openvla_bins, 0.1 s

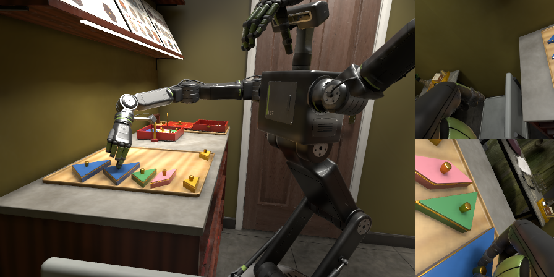R -304 89 900, -28 95 12, 34 21 -91, 1, tips 15 35 124, 16 57 126, 7 44 65, -10 41 58, -21 40 53. L 138 -208 601, -4 98 22, 93 -4 38, 96, tips 15 12 123, 21 -106 124, 4 -106 125, -13 -107 122, -28 -104 102. Base. Camera 1196, 4 -98 -22

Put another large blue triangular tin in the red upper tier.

128 123 127 128 128 128 0 128 128 128 128 128 128 128 128 128 128 128 128 128 128 128 128 128 128 128 128 128 255 128 128 128 128 128 128 128 128 128 128 128 128 128 128 128 128 128 128
